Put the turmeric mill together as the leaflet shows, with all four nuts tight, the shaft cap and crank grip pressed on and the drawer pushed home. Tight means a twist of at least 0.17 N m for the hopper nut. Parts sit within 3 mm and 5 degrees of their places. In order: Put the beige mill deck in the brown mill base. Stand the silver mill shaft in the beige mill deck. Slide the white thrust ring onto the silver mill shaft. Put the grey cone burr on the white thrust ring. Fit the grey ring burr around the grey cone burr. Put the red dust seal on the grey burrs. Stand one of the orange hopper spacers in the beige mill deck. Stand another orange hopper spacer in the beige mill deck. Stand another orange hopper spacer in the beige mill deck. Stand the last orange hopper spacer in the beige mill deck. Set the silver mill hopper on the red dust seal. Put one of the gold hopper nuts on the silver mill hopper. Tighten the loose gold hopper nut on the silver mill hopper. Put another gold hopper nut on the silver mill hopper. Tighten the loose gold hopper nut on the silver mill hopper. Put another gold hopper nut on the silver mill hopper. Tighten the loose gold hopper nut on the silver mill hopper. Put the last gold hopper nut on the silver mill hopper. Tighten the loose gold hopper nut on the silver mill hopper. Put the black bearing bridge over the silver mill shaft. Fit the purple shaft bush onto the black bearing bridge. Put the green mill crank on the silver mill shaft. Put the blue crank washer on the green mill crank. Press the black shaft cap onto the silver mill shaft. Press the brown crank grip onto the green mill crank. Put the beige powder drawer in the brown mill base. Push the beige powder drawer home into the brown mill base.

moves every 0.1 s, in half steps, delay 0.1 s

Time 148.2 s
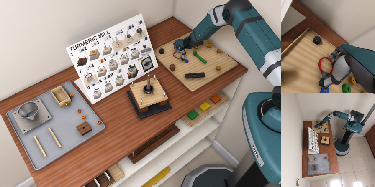C551 R550755526499600501466499594033t515514610i516580612m506544569e582632450

Rt501503500m500500497
hold
R500500500
hold
hold
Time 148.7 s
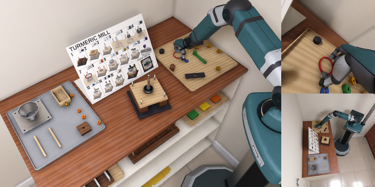C551 R550755526500600501465499594033t516514610i516580612m506544567e582632450

R499500498
R499496498
R499492498
R500490500i500498499
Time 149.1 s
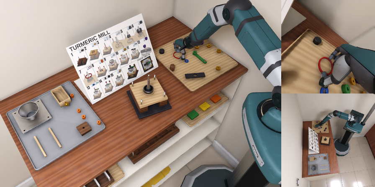C551 R550754526500600501465499594031t516515610i516578612m506544567e582631450

R501486502
R501482502
R500480500t499501500
R500480500
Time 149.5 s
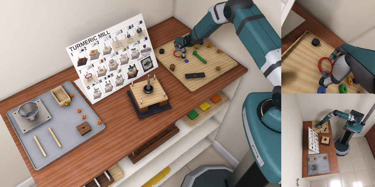C551 R550750526499600501465499594031t516515610i516579611m506544567e583628449

R500482500
R500486500
hold
R500498500t500502499
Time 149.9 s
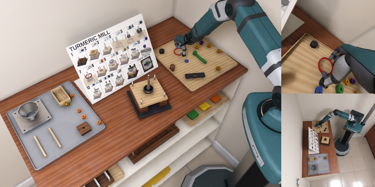C551 R550748526500600501465499594031t515515610i516578611m506544567e583626448

hold
hold
R499496498
R500494496
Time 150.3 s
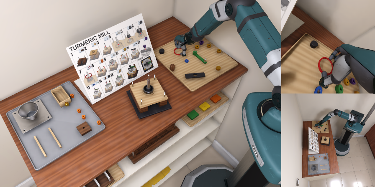C551 R550747526500600501465499594031t515515610i516579611m506544567e583626448

R500490496
R501486493
R502484490
R502484490
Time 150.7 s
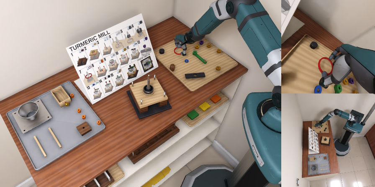C551 R550745524499600501465499594031t515515610i516579611m506544567e583623447

R502486490499498498500
R500486491
R500488491
R499490494
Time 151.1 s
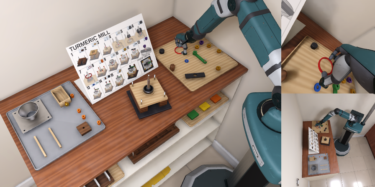C551 R551742522500600501464499593031t515515610i516579611m506544567e583619446

Rt501501500
hold
hold
R501496497
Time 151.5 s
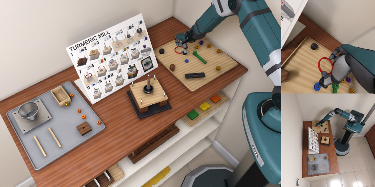C551 R550741522500600501464499593031t516515610i516579611m506544567e583619446

R499492494
R497484490
R496478488500500500500
R496470487t499501500
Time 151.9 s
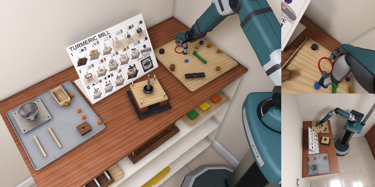C551 R550738520500600501464499593031t516515610i516579611m506544567e583616444

R496464482498500501500
R495456480
R495452476
R493448472498500501500
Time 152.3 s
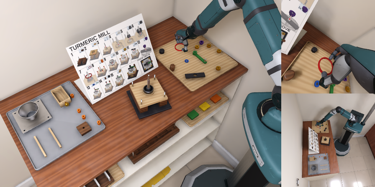C551 R549729516499600500464499593031t515515610i516579611m506544567e584607440

R492446470498498501500
R492448470
R489452468498498501500t501502500
R482460460498496501500
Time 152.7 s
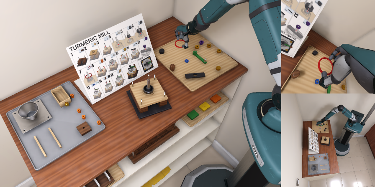C551 R547718510498600499463500593031t515515610i516579611m506544567e585598433

R474472452498494501500
R468480449498492501500
R466486450499492503500
R464488451501492502500
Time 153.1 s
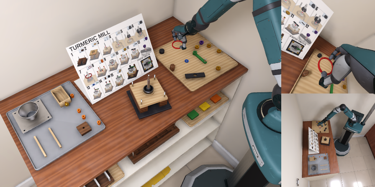C551 R542713499497600499458500591031t516515610i516579611m506544567e583592427

R464488449498490501500t500501499
R464488449498490501500
R465490448498490501500
R465488448499490503500
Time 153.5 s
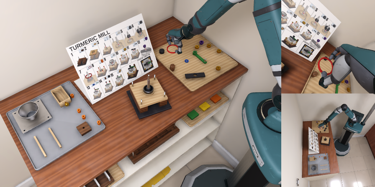C551 R535711489497600499452500588031t516515610i516579611m506544567e581588421

R465488448499490503500
R465488448499490503500t499502500
R465490448498490501500
R464490449498490501500
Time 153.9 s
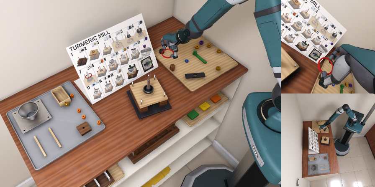C551 R528708478496600498446499584031t515515610i516579611m506544567e579585415

R463490447498490501500
R463488447499488503500
R463486447499488503500
R463488447498488501500
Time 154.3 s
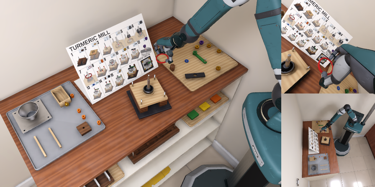C551 R520706467495600497439499579031t515515610i516579611m506544567e577582410

R463488447498488501500
R463490447499488503500
R464494446499488503500t501501500
R463498447498488501500
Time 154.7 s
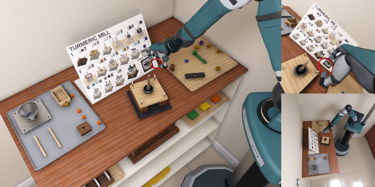C551 R513704456494600497433498574031t515515610i516579611m506544567e575580405

R462508450498488501500
R470524461500490500500
R480538474500492500500
R488542486
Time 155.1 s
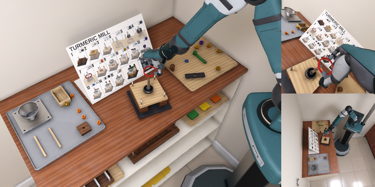C551 R507709448495600496427499569031t516515610i516579611m506544567e571582404

R495540494
R499536498
R501532497
R499526498
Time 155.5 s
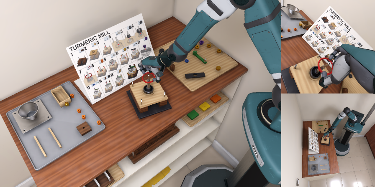C551 R506716447495600496427499568031t516515610i516579611m506544567e566587407

R500520500
R500514500
R500510500
hold
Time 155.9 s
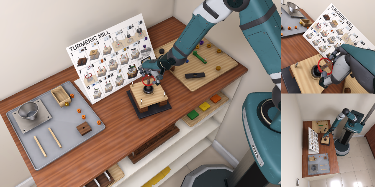C551 R506720447494600496427499568031t516515610i516579611m506544567e564589408

Rt499502500
hold
hold
R502502499
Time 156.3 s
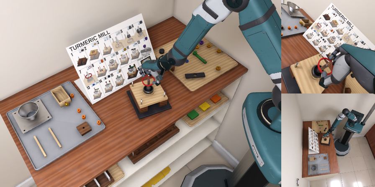C551 R506720447494600496427499568031t515515610i516579611m506544567e564589408

R502504499498504501500
R500508500497506504500t501501500
R500510500497506504500
R501512502496506502500
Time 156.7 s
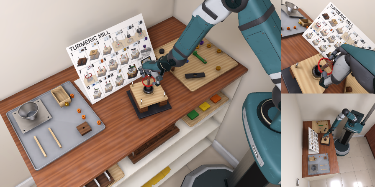C551 R506721447492600494429499571031t516515610i516579611m506544567e563590409

R501510502495508503500
R500510500496508504500
R502512499496508504500
R503512501497506504500
